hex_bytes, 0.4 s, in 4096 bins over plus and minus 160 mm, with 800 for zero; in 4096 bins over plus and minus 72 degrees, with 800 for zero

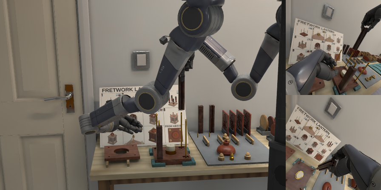R 159 248 1470, 0 100 0, -7 0 100, 8, tips 15 30 124, 16 62 126, 6 45 63, -10 42 56, -22 42 51. L -28 435 1367, 86 49 13, 2 22 -98, 11, tips 15 -34 124, 21 -60 126, 4 -60 125, -12 -60 122, -28 -62 109. Base. Camera 581, -1 21 98, 100 3 0

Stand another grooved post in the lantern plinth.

80F7E3826800800800FFF800800800800800800800800800800800800800800800800800800800800800E41800800800800800800800800800800800800800800800800800800
